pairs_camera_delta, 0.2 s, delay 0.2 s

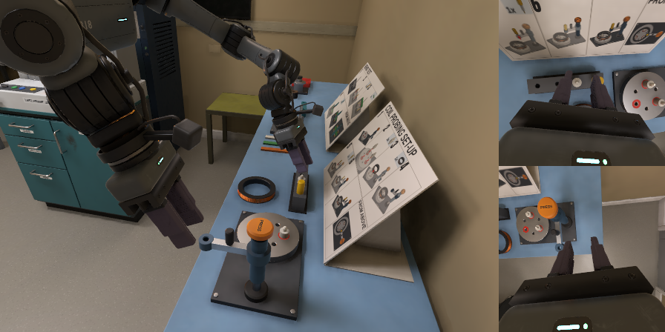R -88 87 408, 41 80 44, -11 52 -84, 35. L 154 -5 803, 42 87 27, -45 45 -77, 36. Base. Camera 532, 3 -85 -52

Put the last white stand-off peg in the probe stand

R: position x=+0 y=+0 z=-1 rotation rx=-0.1 ry=+0.0 rz=+0.0 | L: position x=+3 y=+8 z=+13 rotation rx=+0.1 ry=+0.1 rz=+0.0 | base forward=+0 left=+0 turn_left=+0.0
